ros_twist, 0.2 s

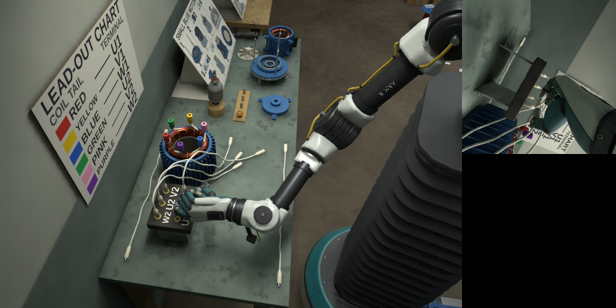R 337 -634 134, -48 -86 -14, 87 -49 5, 13, tips 17 27 107, 17 67 108, 6 44 74, -9 40 66, -21 39 60. Base. Camera 752 -300 911, -58 -28 -77, -44 90 0

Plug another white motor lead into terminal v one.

twist: {linear: {x: 0.027, y: 0.046, z: 0.067}, angular: {x: 0.00, y: 0.00, z: 0.00}}
gripper: {position: 0.013}
thumb: {thumb_x: 0.000, thumb_y: 0.000, thumb_z: 0.000}
index: {index_x: 0.000, index_y: 0.000, index_z: 0.000}
middle: {middle_x: 0.000, middle_y: 0.000, middle_z: 0.000}
ring: {ring_x: 0.000, ring_y: 0.000, ring_z: 0.000}
little: {little_x: 0.000, little_y: 0.000, little_z: 0.000}
cmd_vel: {linear: {x: 0.000, y: 0.000}, angular: {z: 0.00}}
